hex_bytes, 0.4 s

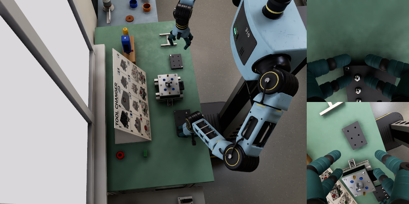R 116 1059 820, 0 100 0, 94 0 -34, 56, tips 19 -36 131, 19 36 131, -19 36 131, -19 -36 131. L 162 1265 381, 0 100 1, -100 0 -5, 18, tips 19 17 109, 19 -18 109, -19 -17 108, -19 17 109. Base. Camera 2106, -2 91 41, 100 2 0

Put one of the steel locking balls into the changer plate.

8008008008008008008068008008008008008008008008008008008007FE80B809800800800EBE8007BF80180083D8028008438058007B97FB800800800
